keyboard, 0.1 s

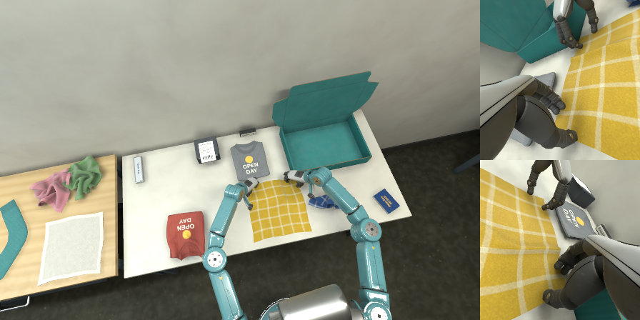R 199 1329 489, -1 100 1, -84 -1 54, 39, tips 15 20 124, 21 74 126, 4 74 125. L -10 1329 454, 1 100 1, -57 1 -82, 40, tips 15 -19 125, 20 -75 126, 5 -75 125. Base. Camera 1344, -5 90 42, 100 5 0

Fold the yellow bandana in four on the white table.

R> a1 f1 k1 L> f1 index 1 0 0
